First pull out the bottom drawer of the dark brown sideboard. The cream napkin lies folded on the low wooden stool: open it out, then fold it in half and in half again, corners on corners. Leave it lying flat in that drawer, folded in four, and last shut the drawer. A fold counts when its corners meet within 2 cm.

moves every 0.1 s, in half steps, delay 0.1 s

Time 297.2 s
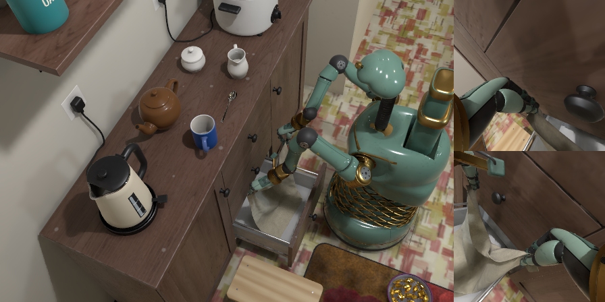C557 R515910522502599484403505523000t512534606i517541605m502539606e568835559 L478917472464592512581525553000t511464605i519461604m503457608e531832475

R507498477 L493498485498500501500
L499498496
R502500499498498501500
R501500502
hold
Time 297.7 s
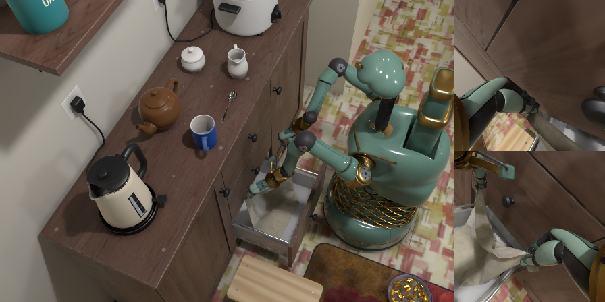C557 R516910517505599484403508522000t512534606i517541605m502539606e567834555 L477917469463592511581526553000t511464605i519461604m503457608e530832472

hold
hold
hold
R503506500e497512502 L501506502e498510501
R503518500e497526502 L500518500e498522501
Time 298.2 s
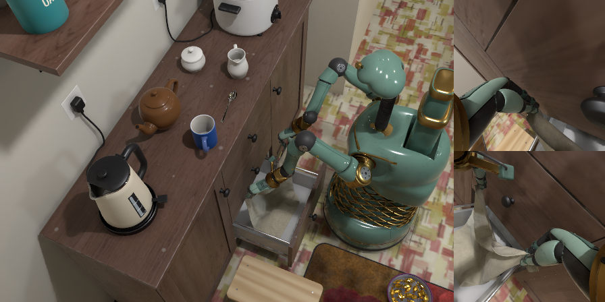C557 R516910518505599484403508522000t512534606i517541605m502539606e567834555 L477917469463592511581526553000t511464605i519461604m503457608e530832472

R500532500e498538501 L502532499e498534501
R500544500e496546498 L503542500e498544501
R503552500e494550499 L503550500e494552502
R503550500e494548499 L500550500e493552501
R503544500e497544500 L500544500e496546501
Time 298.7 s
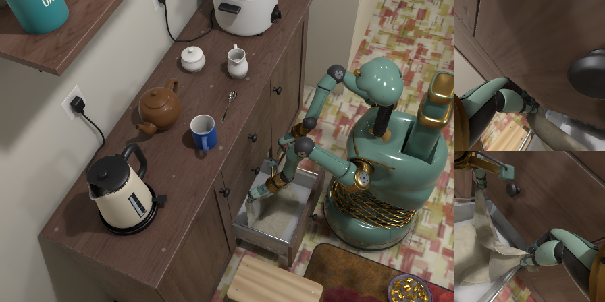C557 R516921517505599484403508522000t512534606i517541605m502539606e566844555 L477928469463592511581526553000t511464605i519461604m503457608e529842473

R503540500e497544500 L503538500e498542501
R501536502e500542500 L503534500e501540502
R500540500e499544498 L500540500e500544500
R500540500e499546498 L500542500e498546501
R503542500e498546501 L502542499e498544501
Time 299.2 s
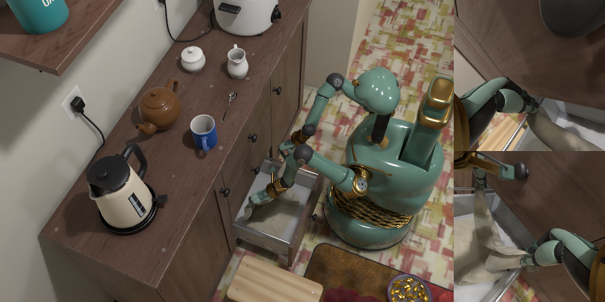C557 R516933517505599484403508522000t512534606i517541605m502539606e566855555 L477940469463592511581526553000t511464605i519461604m503457608e529854473

R503540500e498544501 L502538499e498542501
R501538502e497542500 L503538500e500542500
R500540500e499544498 L501538502e498542501
R502538499e500542500 L500536500e501540502
R503526500e504536502 L500526500e506532501
